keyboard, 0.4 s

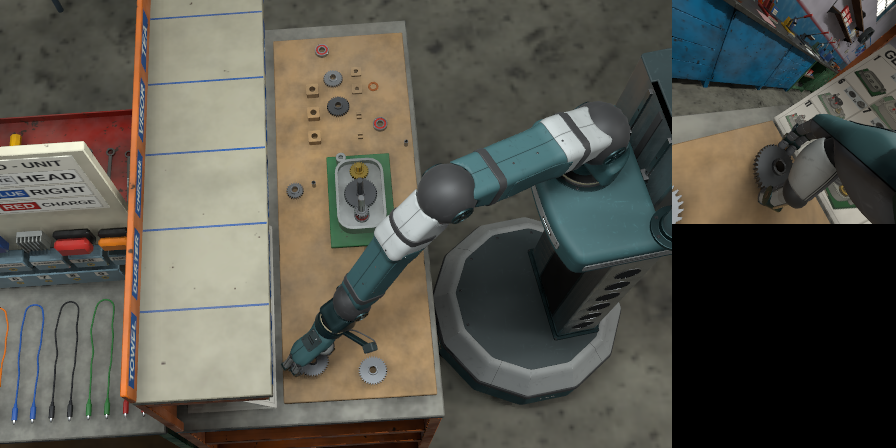R -129 1783 400, 0 100 0, -87 0 -49, 59, tips 15 8 124, 23 82 125, 6 82 125. Camera 1827, -4 93 37, 100 4 0

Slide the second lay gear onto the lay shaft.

> d8 r22 w31 e2 x15
